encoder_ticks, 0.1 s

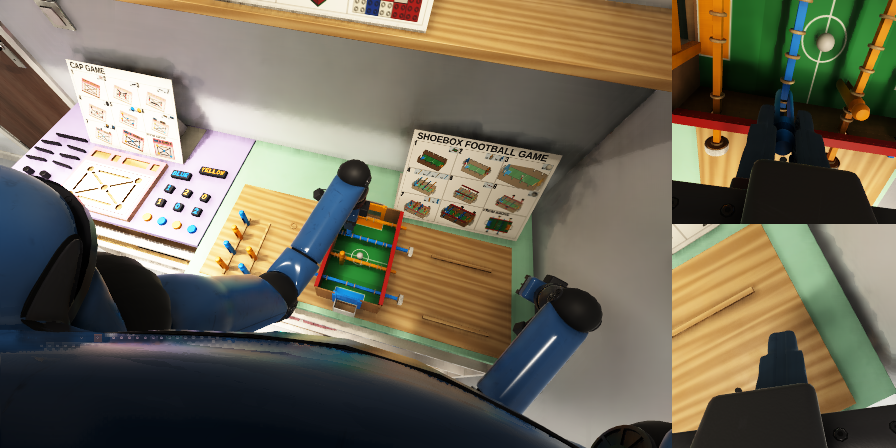R joints 28 -11 121 5 -80 -10, 429 -382 196, 47 -16 -87, -31 -95 1, 0. L joints -15 15 87 0 -102 -76, 516 97 146, 1 0 -100, -100 2 -1, 17. Torso joints 816. Base. Camera 93 18 923, 46 13 -88, 28 -96 0
2371,1920,3426,2104,1134,1934,0,1874,2223,3033,2046,891,1183,17,816,0,0,2048

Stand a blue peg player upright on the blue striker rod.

2371,1920,3425,2104,1134,1934,0,1874,2222,3031,2047,894,1185,0,816,0,0,2048
